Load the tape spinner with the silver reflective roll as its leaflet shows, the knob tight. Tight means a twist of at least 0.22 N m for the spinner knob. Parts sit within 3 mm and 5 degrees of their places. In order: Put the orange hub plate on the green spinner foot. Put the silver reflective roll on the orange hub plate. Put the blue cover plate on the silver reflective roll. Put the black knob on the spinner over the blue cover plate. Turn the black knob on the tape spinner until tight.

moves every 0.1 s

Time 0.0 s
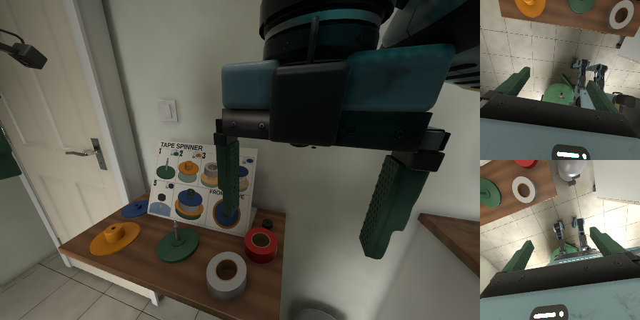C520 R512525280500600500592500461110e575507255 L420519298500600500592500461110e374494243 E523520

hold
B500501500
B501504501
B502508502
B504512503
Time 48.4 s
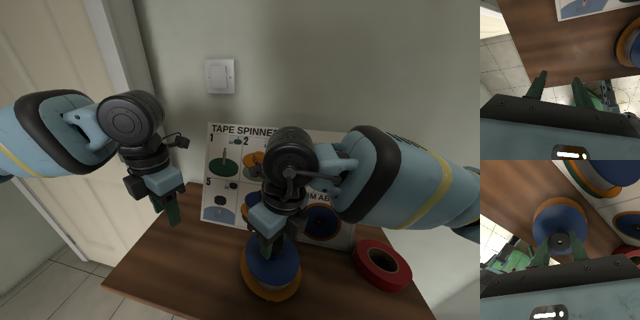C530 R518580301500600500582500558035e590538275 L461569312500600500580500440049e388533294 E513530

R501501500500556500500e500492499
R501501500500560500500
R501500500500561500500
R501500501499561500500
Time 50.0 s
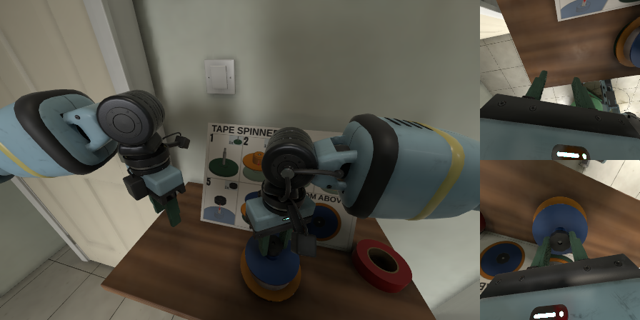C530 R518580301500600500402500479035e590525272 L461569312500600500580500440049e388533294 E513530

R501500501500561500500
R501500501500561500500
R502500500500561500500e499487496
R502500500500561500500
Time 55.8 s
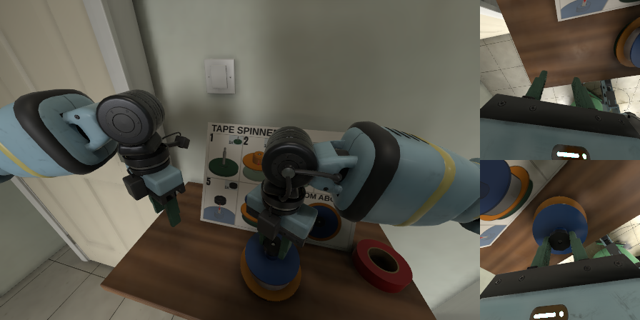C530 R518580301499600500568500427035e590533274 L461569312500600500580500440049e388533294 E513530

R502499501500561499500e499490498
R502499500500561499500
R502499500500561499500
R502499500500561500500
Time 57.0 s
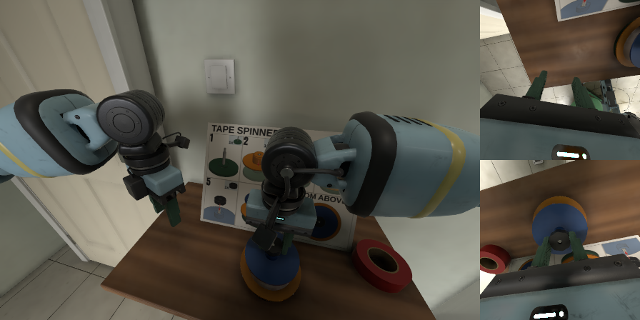C530 R518580301500600500403500524035e589522272 L461569312500600500580500440049e388533294 E513530

R500500500500560500500e497485496
R500500500500558500500
R500500500500549500500
R500500500500537500500
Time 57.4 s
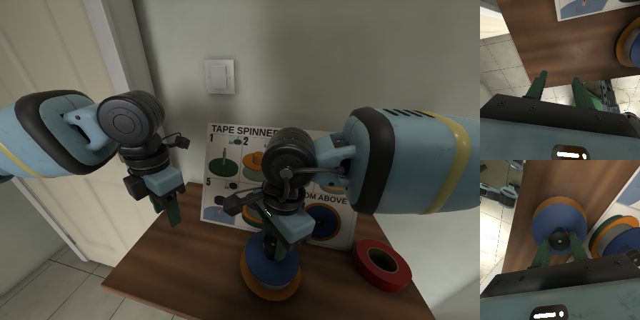C530 R518581301500600500462500593035e588517270 L461569312500600500580500440049e388533294 E513530

R500500500500524500500
R500500500500513500514
R500500500500506500511
hold
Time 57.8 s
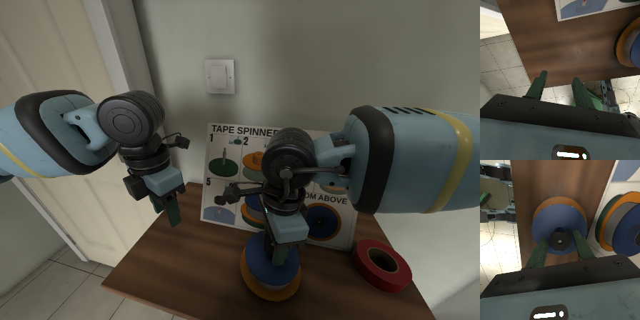C530 R518581301500600500486500599047e588516270 L461569312500600500580500440049e388533294 E513530

hold
hold
hold
R500500500500484500500
R500500500500466500500
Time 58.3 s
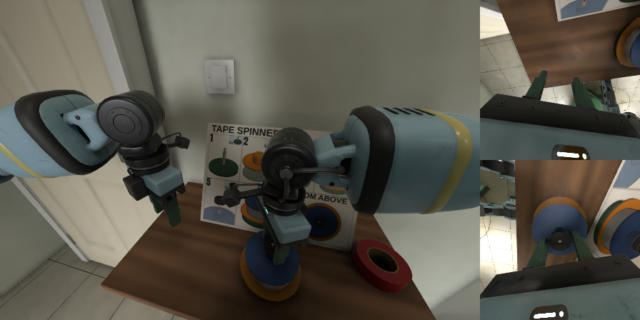C530 R518581301500600500477500597046e588516270 L461569312500600500580500440049e388533294 E513530

R500500500500453500500
R500499500500445500500
R500499500500441499500
R500500500500440500500e500509503
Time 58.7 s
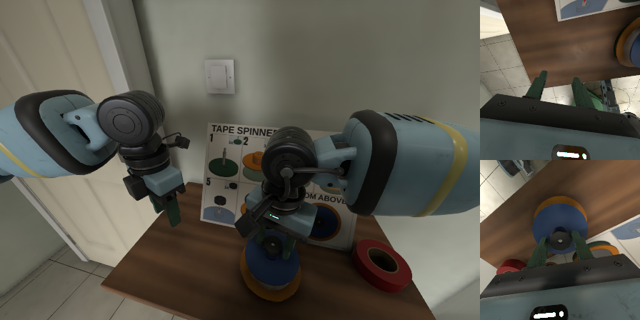C530 R518580301500600500410500543046e589521271 L461569312500600500580500440049e388533294 E513530

R500501500500439500500
R501500500500440500500
R500500500500440500500
R500500500500440500500
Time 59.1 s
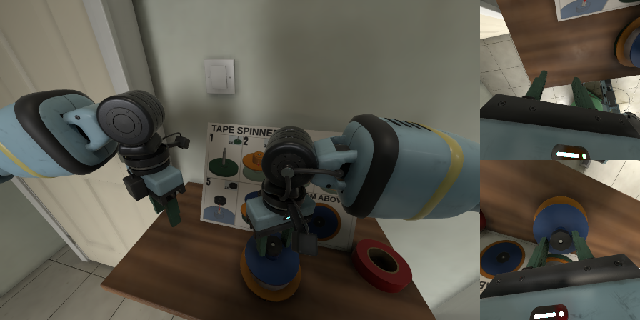C530 R518580301500600500410500457046e589526272 L461569312500600500580500440049e388533294 E513530

R499500500500440500500e500508502
R499500500500441500500
R500500500500441500500
R500500500500440500500e501506501
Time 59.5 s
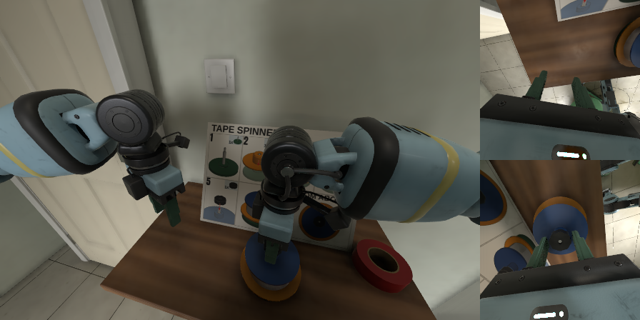C530 R518580301500600500476500403046e589530273 L461569312500600500580500440049e388533294 E513530

R500500501500440500500
R500501500500440500500
R500501500500440500500
R500500500500440500500
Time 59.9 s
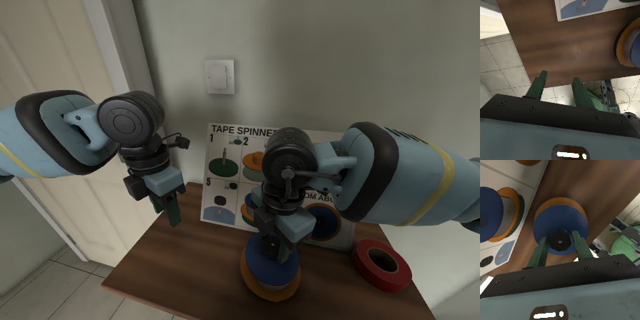C530 R518580301500600500561500421046e590533274 L461569312500600500580500440049e388533294 E513530

R500499500500440500500e499503501
R500500499500440500500
R500500500500440500500
R500500500500440500500
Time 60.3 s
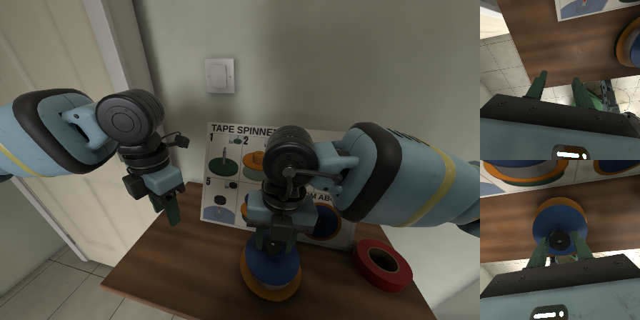C530 R518580301500600500600500498046e590535274 L461569311500600500580500440049e388533294 E513530

R500500500500441500500
R500500500500442500500
R500500500500451500500e500501500
R500500499500463499500
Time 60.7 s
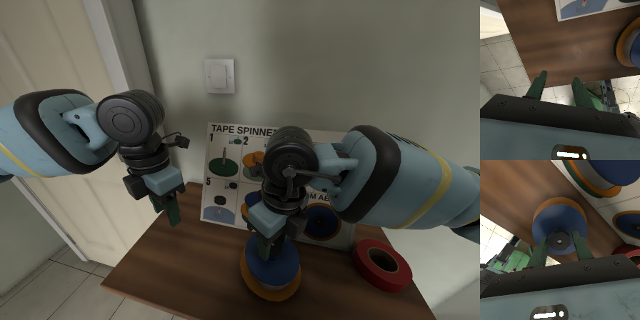C530 R518580301500600500573500568046e589538275 L461569312500600500580500440049e388533294 E513530

R501500500500477500500
R500500500500487500484
hold
hold
